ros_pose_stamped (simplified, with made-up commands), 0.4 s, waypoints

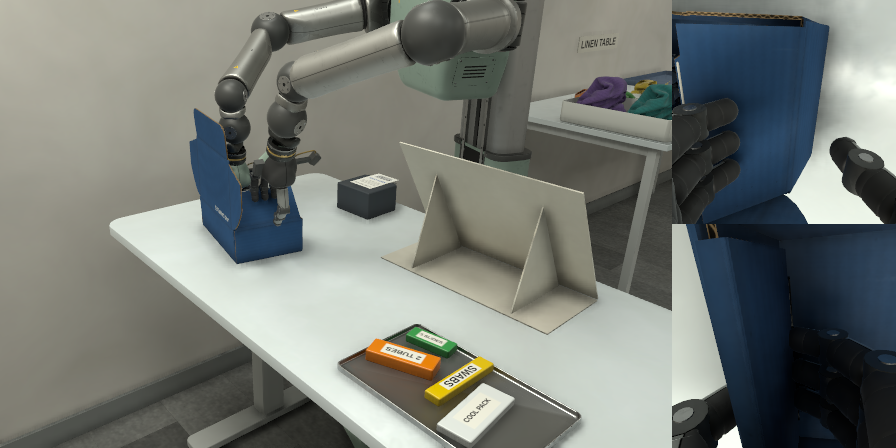R 562 -117 773, 3 -16 -99, -14 98 -16, 4, tips 0 -11 143, 23 11 145, 0 11 145, -23 11 144. L 523 139 879, 5 -40 -91, -12 91 -40, 60, tips 0 40 145, 23 -38 146, 0 -37 146, -23 -37 146. Base. Camera 823 1363 1361, -32 -87 -38, -94 34 2
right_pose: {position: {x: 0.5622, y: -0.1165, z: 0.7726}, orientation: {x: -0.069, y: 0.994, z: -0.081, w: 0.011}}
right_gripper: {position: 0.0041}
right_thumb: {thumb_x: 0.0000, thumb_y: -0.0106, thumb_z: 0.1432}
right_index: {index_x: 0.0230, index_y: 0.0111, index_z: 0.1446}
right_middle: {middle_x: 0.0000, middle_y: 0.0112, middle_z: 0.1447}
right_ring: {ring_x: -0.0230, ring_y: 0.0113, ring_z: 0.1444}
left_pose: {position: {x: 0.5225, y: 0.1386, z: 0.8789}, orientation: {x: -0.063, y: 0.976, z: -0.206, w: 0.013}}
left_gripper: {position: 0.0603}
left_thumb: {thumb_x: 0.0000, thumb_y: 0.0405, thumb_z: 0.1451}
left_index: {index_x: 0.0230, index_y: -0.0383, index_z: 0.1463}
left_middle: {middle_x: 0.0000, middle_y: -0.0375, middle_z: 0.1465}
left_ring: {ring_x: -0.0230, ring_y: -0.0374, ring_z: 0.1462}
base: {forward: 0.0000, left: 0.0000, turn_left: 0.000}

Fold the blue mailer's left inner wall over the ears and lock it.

right_pose: {position: {x: 0.5609, y: -0.1173, z: 0.7642}, orientation: {x: -0.069, y: 0.994, z: -0.083, w: 0.008}}
right_gripper: {position: 0.0000}
right_thumb: {thumb_x: 0.0000, thumb_y: 0.0082, thumb_z: 0.1337}
right_index: {index_x: 0.0230, index_y: 0.0031, index_z: 0.1422}
right_middle: {middle_x: 0.0000, middle_y: 0.0034, middle_z: 0.1423}
right_ring: {ring_x: -0.0230, ring_y: 0.0045, ring_z: 0.1420}
left_pose: {position: {x: 0.5248, y: 0.1226, z: 0.8667}, orientation: {x: -0.063, y: 0.976, z: -0.206, w: 0.012}}
left_gripper: {position: 0.0628}
left_thumb: {thumb_x: 0.0000, thumb_y: 0.0406, thumb_z: 0.1450}
left_index: {index_x: 0.0230, index_y: -0.0386, index_z: 0.1469}
left_middle: {middle_x: 0.0000, middle_y: -0.0395, middle_z: 0.1472}
left_ring: {ring_x: -0.0230, ring_y: -0.0418, ring_z: 0.1466}
base: {forward: 0.0000, left: -0.0001, turn_left: 0.000}
